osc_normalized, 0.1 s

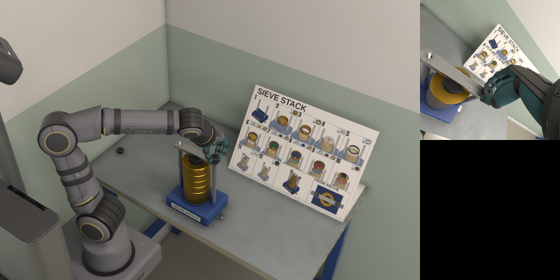R 374 -142 241, -2 1 -100, 99 -17 -2, 17, tips 11 25 104, 17 54 105, 3 56 104. Base. Camera -506 -712 1207, 63 42 -65, 56 -83 1

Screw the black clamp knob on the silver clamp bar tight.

[0.006, 0.000, -0.002, -0.001, -0.001, -0.349, 0.94, 0.000, 0.000, 0.000, 0.000, 0.000, 0.000, 0.000, 0.000, 0.000, 0.000, 0.000, 0.000]
